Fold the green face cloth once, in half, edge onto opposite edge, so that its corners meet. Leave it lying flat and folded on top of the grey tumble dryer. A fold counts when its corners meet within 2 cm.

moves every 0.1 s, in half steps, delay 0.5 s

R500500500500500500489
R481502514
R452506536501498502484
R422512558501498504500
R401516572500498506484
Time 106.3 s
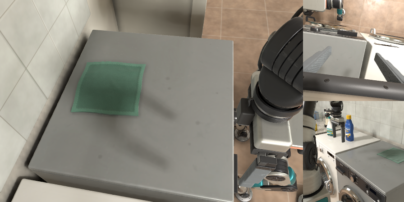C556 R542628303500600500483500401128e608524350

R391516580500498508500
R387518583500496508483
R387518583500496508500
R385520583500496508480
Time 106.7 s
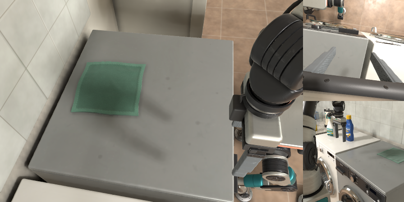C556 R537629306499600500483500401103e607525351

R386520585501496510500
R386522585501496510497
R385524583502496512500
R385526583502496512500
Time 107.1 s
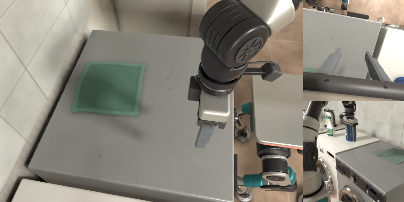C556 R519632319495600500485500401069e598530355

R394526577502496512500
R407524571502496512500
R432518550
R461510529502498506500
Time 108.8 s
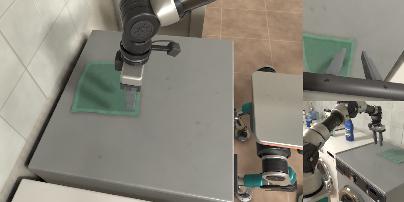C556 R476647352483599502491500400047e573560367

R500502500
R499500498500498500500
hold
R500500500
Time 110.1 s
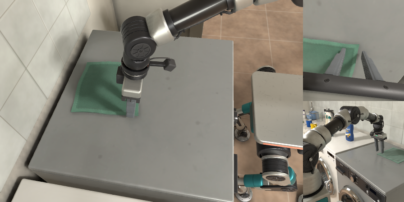C556 R475662354483598502492500400047e570569368

R503504516500500500490
R501504518
R501504516500502500492
R501504518500502500492
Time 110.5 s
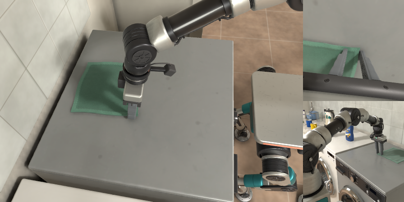C556 R475666354483598502492500400036e570570368

R502504514
hold
R511500496499500496500
R527494479499500490500
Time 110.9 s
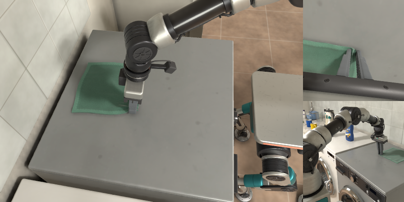C556 R475666357482598502492500400016e570569369

R548490458498500486500
R565488438499500484500
R576488428500500485500
R581490425500500485500
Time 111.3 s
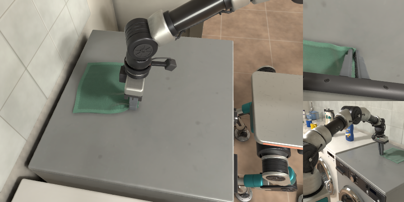C556 R475666359482598502491500400008e570568370

R583494424498500488500
R583496424499500490500
R580496427499500490500
R572498434500500492500
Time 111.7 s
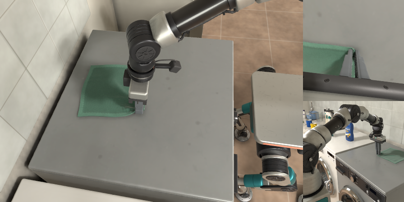C556 R482665353489599501491500400008e571565368

R555486454
R534464481499500496500
R517442514
R511432543
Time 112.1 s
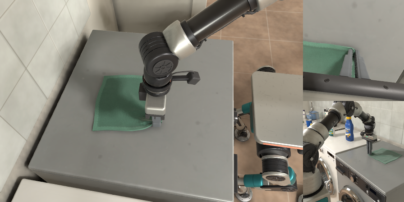C556 R496664340496600500491500400008e576557362

R514436565
R517448581
R517468589
R518488591
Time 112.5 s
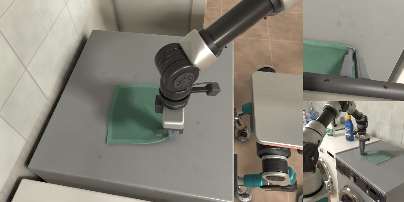C556 R506661331499600500491500400008e581551358

R515500575
R510502545
R503502518
R499500504502500499500
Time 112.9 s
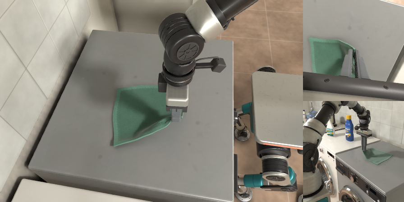C556 R509651341499600500491499400008e585541364

R501500502
hold
hold
hold
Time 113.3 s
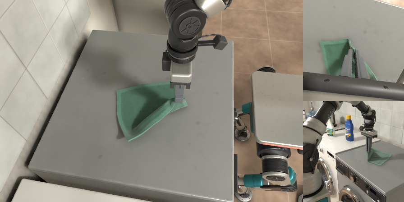C556 R511649354500600499491499400008e587536370

R502502527500492500500
R504506553500484500500
R507514577500478500500
R508522581500476500500
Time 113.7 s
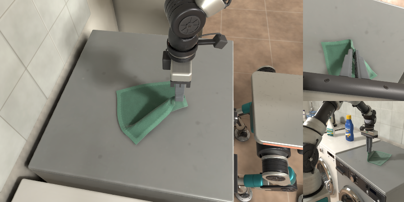C556 R511649354500600500491500400008e587536370

R509528577500478500500
R509528569500480500500
R505520544
R503510522
R500504506500498500500
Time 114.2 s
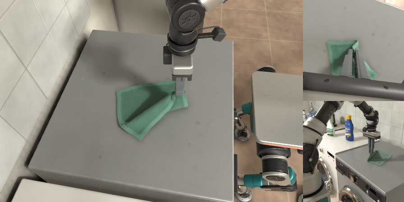C556 R512650361500600500498500400008e587535374

hold
hold
hold
R505518511500492500500
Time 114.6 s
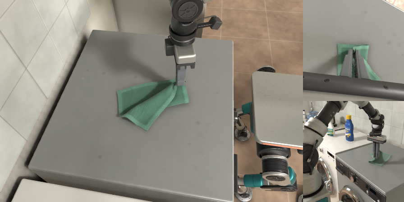C556 R513655373500600500510500401007e586535381

R511534522500484500500
R511544524500480500500
R507540517500482500509
R504528511
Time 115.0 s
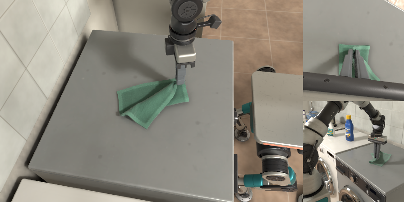C556 R513655374500600500511500401007e586536381

R499514511500494500531
R495504525
R491500538
R488500550
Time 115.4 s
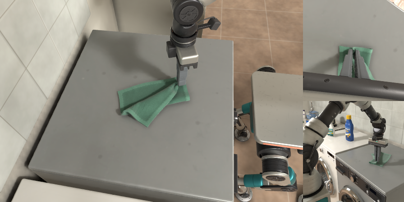C556 R514660377500600500519500402007e585537383

R489496545
R489476524500494500500
R487454498500484500500
R479442467499472503500
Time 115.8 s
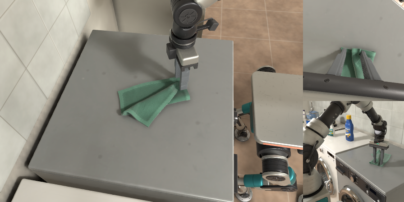C556 R514663380500600500523500403042e584538385

R472442444499464503503
R464454425499460503500
R458466410499458503500
R454480405499458503500
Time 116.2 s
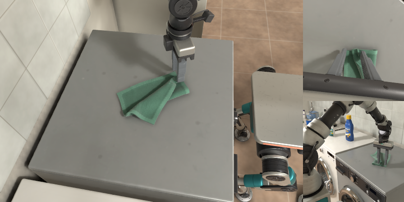C556 R512661386500600500525500403042e583539389

R453490403497458503500
R458500412497458503500
R464506425497460503500
R475508447499464504500
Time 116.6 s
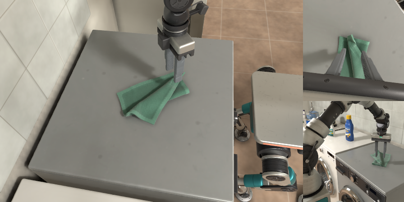C556 R507652377499600499545499411045e585537387

R483508465499470504500
R491506484499480503500
R496504493
hold
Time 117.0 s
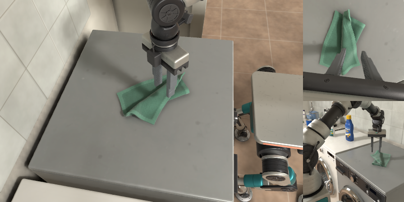C556 R500650361498600497566499425045e580543381

hold
hold
R488514483502492499500
R477528467504486499500
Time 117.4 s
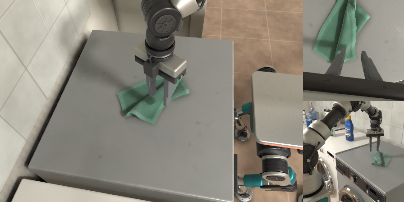C556 R497651355497600496577500436045e578547379

R471550454503480497500
R473560460503478497500
R481562472504482499500
R486556483
R494542494
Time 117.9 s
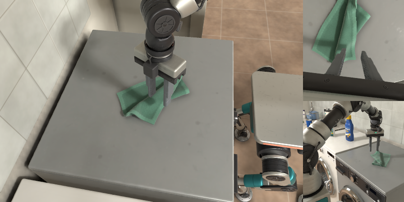C556 R496652354497600496578500438045e577548379

R497530499500498500489
R495518504
R491508505500500500490
R490506507
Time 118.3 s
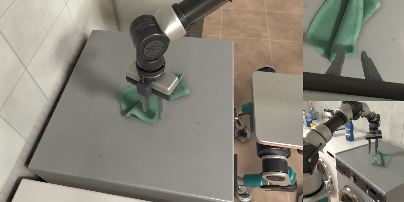C556 R492661348499600498585500448045e572561374

R488506508500500500490
R488506510
R488506508499500498493
R488506510499500498493
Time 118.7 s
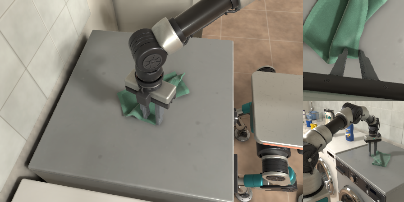C556 R491667347499600499586500450034e570566372

R488506508
R494504506
R495500506500502500500
R496478508499510504500
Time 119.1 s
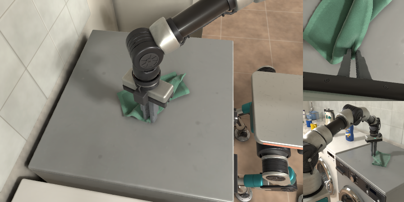C556 R489667348499600498586500450013e570568372

R493452513498518507500
R482426522497526511500
R470418532495532512500
R456428541495536512500
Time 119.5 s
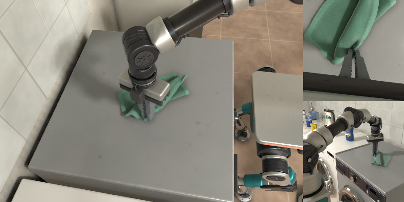C556 R487667349499600498587500450008e569571373

R452444546495534512500
R463468535497524509500
R479486519
hold
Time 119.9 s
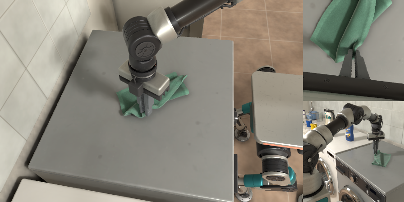C556 R486662350497600498583502444008e571565374

hold
R500500500
hold
R490502507501504502500
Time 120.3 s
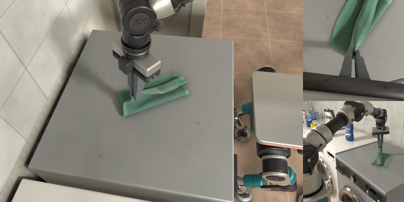C556 R478650358488599496569506428008e571561377

R472506523497514505500
R459518536497524509500
R455536539495530512500
R463546528495530512500
R474550518497526511500
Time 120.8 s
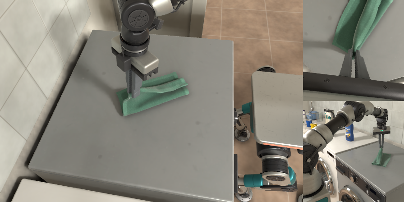C556 R477649359487599496568506427008e571561378

R486538509499518509500
R494522502
hold
hold
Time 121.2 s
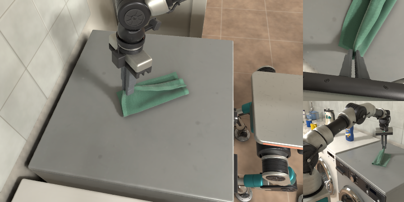C556 R472652363482598496558507419008e570566379

hold
hold
R499500503500500500508
R496502508500500500534
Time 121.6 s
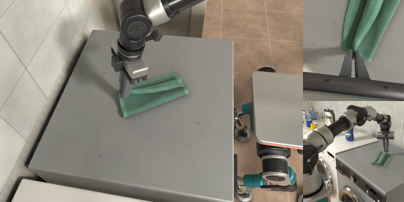C556 R469659366477597498548509413008e569568379

R487508525
R476514545499500503500
R466518561499500509500
R468512564499500511500
R486476548500500506500
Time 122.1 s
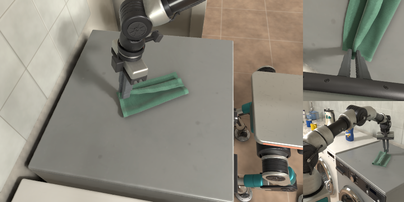C556 R468659366477597498547509412022e569568379

R511440528501500497540
R541410517502502485540
R568404517502502474540
R588418521504502465540
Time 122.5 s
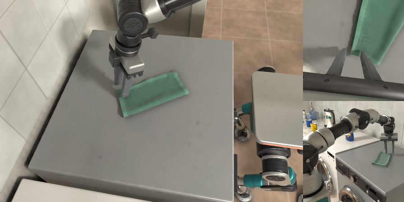C556 R465661372475597497547510412042e568572382

R599434524503502463540
R600454526503502468525
R591470524501502477500
R564484516
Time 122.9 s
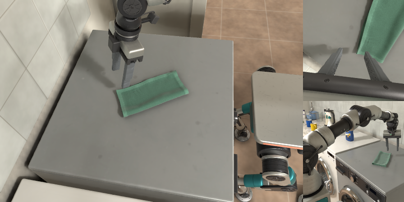C556 R467651379477597498547509412076e569567386

R533494506
R511500503501500496500
R503500501
hold
